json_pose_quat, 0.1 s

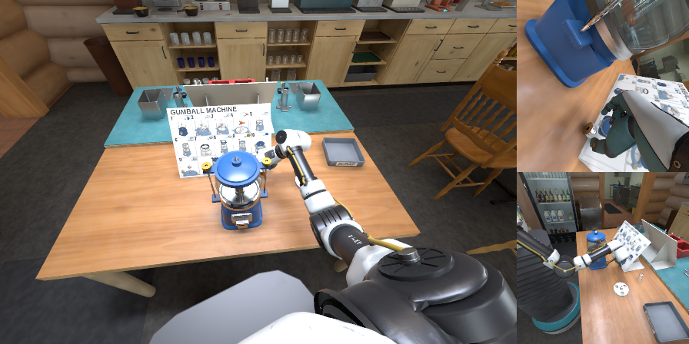R 570 -297 66, 37 -7 -93, 19 98 0, 31, tips 15 15 124, 15 79 125, 6 43 75, -10 40 66, -22 39 59. Base. Head -25 48. Camera 84 -37 711, 57 -28 -77, -42 -91 2
{"arm": {"position": [0.570, -0.297, 0.066], "rotation": [0.191, 0.092, 0.977, -0.017], "gripper": 0.031, "thumb": [0.015, 0.015, 0.124], "index": [0.015, 0.079, 0.125], "middle": [0.006, 0.043, 0.075], "ring": [-0.010, 0.040, 0.066], "little": [-0.022, 0.039, 0.059]}, "base": [0.000, 0.000, 0.000], "head": [-0.435, 0.838]}

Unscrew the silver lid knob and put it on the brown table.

{"arm": {"position": [0.571, -0.298, 0.063], "rotation": [0.190, 0.095, 0.977, -0.017], "thumb": [0.015, 0.014, 0.124], "index": [0.015, 0.078, 0.125], "ring": [-0.011, 0.040, 0.066], "little": [-0.021, 0.039, 0.060]}, "head": [-0.432, 0.839]}
